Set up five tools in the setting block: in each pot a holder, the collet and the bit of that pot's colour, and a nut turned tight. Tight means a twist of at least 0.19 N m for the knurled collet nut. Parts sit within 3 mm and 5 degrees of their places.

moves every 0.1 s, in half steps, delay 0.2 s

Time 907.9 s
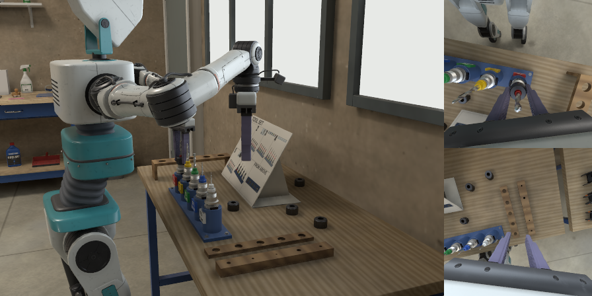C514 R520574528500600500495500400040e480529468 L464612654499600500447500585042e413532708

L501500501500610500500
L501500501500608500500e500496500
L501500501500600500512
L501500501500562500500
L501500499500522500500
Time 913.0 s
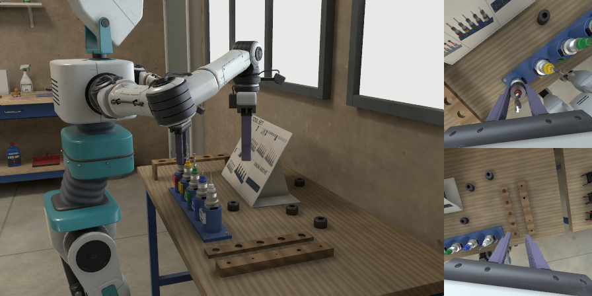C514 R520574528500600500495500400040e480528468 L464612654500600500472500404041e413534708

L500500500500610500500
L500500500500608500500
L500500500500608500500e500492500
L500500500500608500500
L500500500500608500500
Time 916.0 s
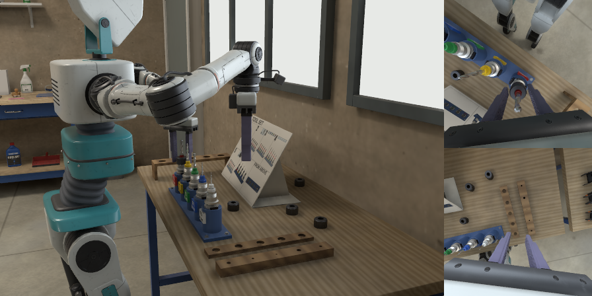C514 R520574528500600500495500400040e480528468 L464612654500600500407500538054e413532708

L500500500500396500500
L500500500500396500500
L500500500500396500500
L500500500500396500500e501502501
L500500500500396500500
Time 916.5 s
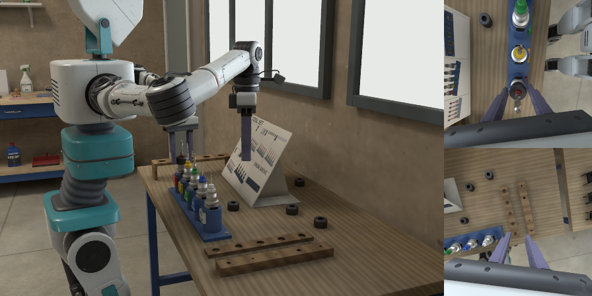C514 R520574528500600500495500400040e480528468 L464612654500600500419500442054e413533708

L500500500500396500500
L499500501500396500500e500500500
L500500500500396500500
L500500500500396500500
L500500500500402500500
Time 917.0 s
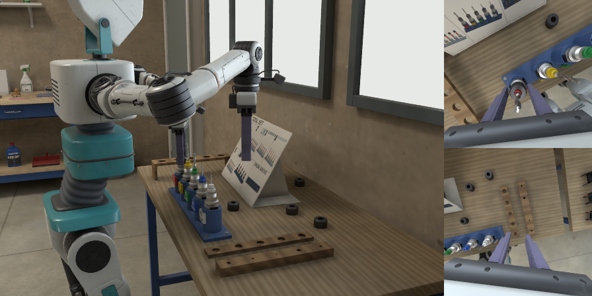C514 R520574528500600500495500400040e480528468 L464612654500600500505500400054e413534708

L500500500500440500500e499500501
L500500500500480500500
hold
L501500499499500499460
L500500500499502499460
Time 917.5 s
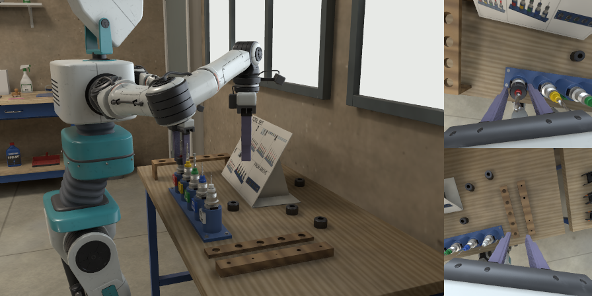C514 R520574528500600500495500400040e480528468 L464612654500600501559501419054e413535708

L500500500500502500460
L500500500500500500460
L500500500500500500490
L500500500500500500490
L500500500500506500490
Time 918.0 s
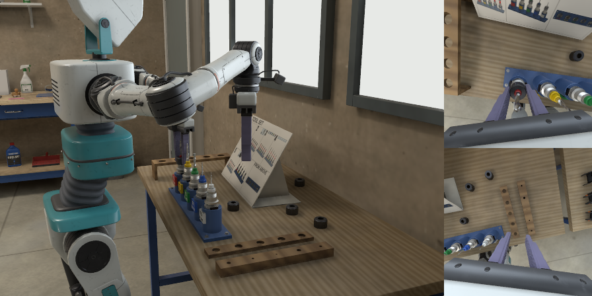C514 R520574528500600500495500400040e480528468 L464612654500600500558500419042e413535708

L500500500500542500500
L500500500500578500500
L500500500500594500500e503490500
L500500500501598501500
L500500500501598501500
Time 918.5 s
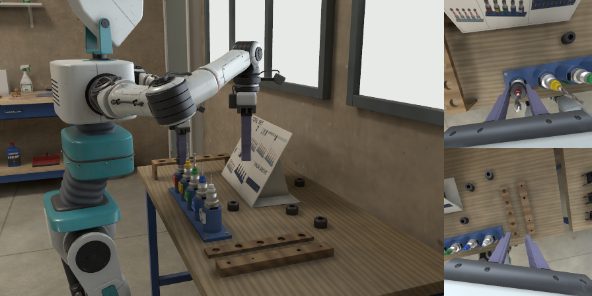C514 R520574528500600500495500400040e480528468 L464612654500600500522500402042e413535708

L500500500500596500500
L500500500500596500500
L500500500500598500500e503494500
L500500500500598500500
L500500500501598501500
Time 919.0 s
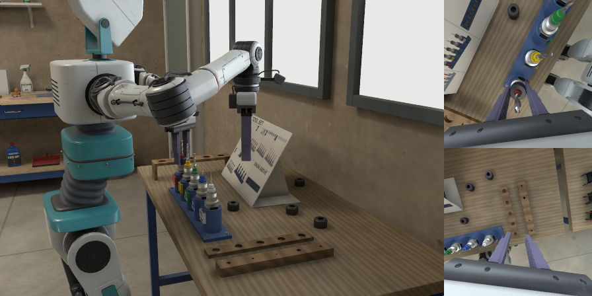C514 R520574528500600500495500400040e480528468 L464612654500600500434500425042e413534708

L500500500500598500500
L500500500500596500500e497492500
L500500500500596500500
L500500500500598500500
L500500500500598500500
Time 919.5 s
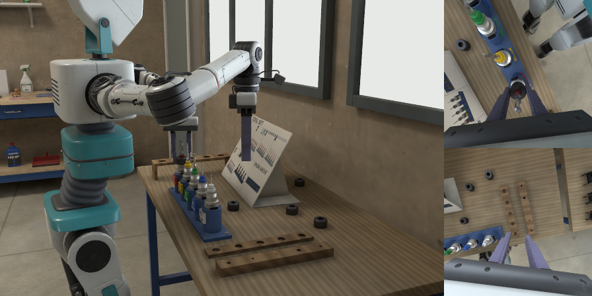C514 R520574528500600500495500400040e480528468 L464612654500600500400500508042e413533708

L500500500500598500500e500492500
L500500500500598500500
L500500500500594500500
L500500500500576500500
L500500500500558500500
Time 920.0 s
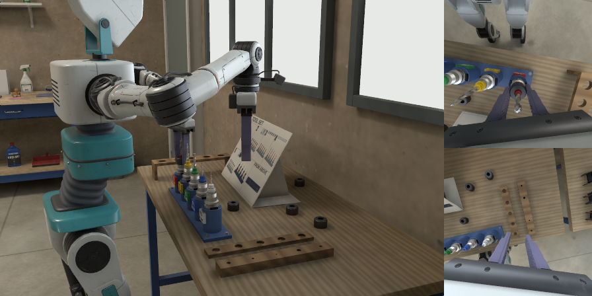C514 R520574528500600500495500400040e480528468 L464612654500600500448500585042e413532708

L500500500500544500500
L499500501500534500500e501490499
L499500501500520500500
L500500500500508500500
hold
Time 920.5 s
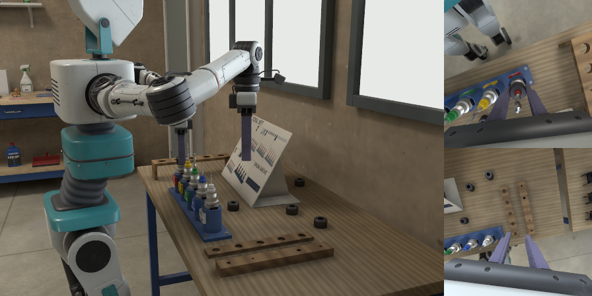C514 R520574528500600500495500400040e480528468 L464613654500600500491500600042e413531708

hold
L500500500500522500500
L500500500500540500500
L500500500501528499490
L500500500501510499490
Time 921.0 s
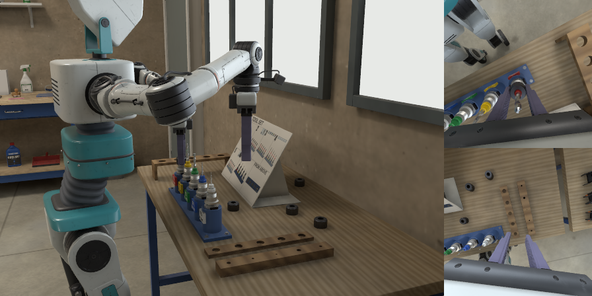C514 R520574528500600500495500400040e480528468 L464612654500600499503501600041e413531708

L500500500500502500490
hold
hold
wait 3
L500500500500520500500
L500500500500538500500
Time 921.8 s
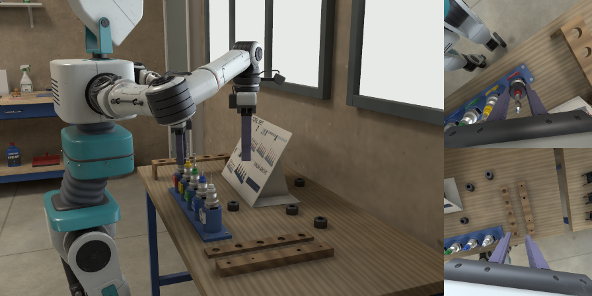C514 R520574528500600500495500400040e480528468 L464613654500600500512500599041e413531708

L499500501500532500500
hold
hold
L500500500500506500522
hold
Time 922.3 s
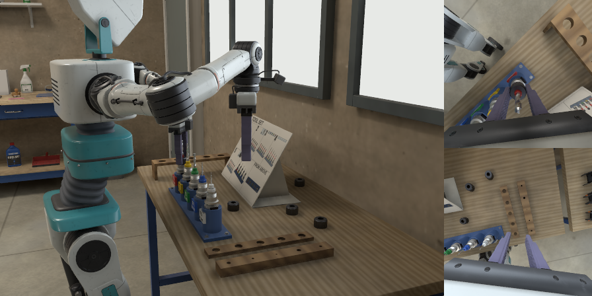C514 R520574528500600500495500400040e480528468 L464612654500600500528500596042e413531708

hold
hold
hold
hold
L500496500
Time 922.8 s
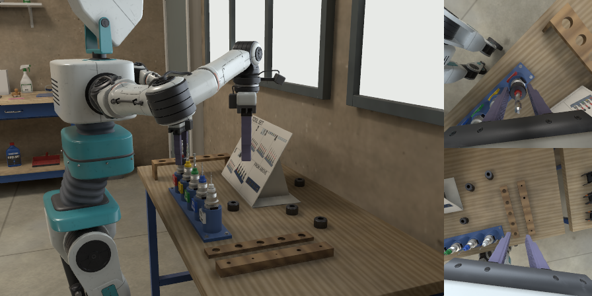C514 R520574528500600500495500400040e480528468 L464613654500600500529500596061e413531708

L503476500
L508454497500492500500
L531452487500458500500
L557466476500422500500e548476471
L572490468500404500500
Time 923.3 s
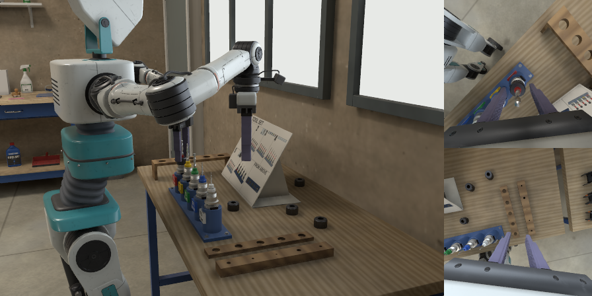C514 R520574528500600500495500400040e480528468 L465607653500600500528500596064e414529708

L578512465500402500500
L576522464500402500500
L573526461501402499500
L570530453501402499500e558510442
L567530447501402499500
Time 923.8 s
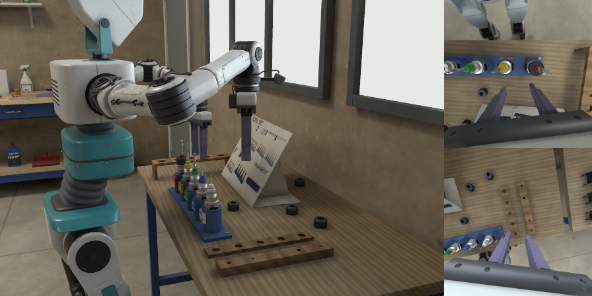C514 R520574528500600500495500400040e480528468 L483605645499600500445500584064e430528696

L561528442500402497500
L555528437500402497500
L549530434500402497500e544516429
L546532431500404497500
L544540434501404499500
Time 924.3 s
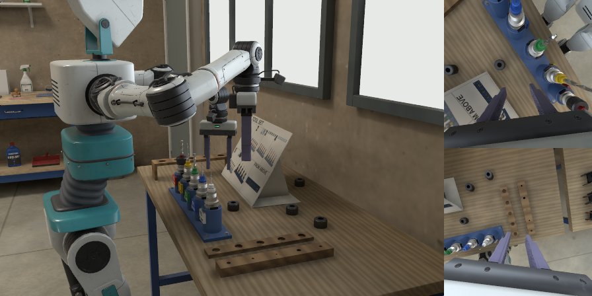C514 R520574528500600500495500400040e480528468 L501613630499600500400499505064e445533678

L538548440500404500500
L528552458500414497500
L517552475500430497500e507526463
L507544490500460497500
L503530497
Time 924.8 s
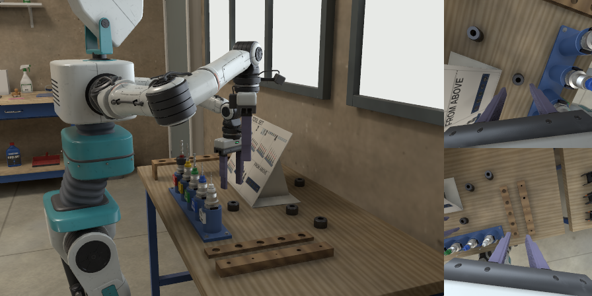C514 R520574528500600500495500400040e480528468 L512625614499600500434500425064e454541658

L501516501
hold
hold
hold
hold
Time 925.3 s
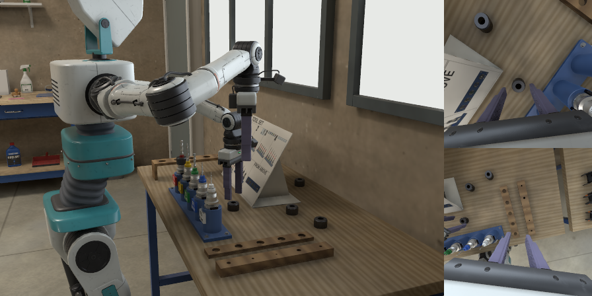C514 R520574528500600500495500400040e480528468 L513632612500600500449500414064e454545655

L499524499
L498546496
L500548497
L500536500
L500524500500500500500
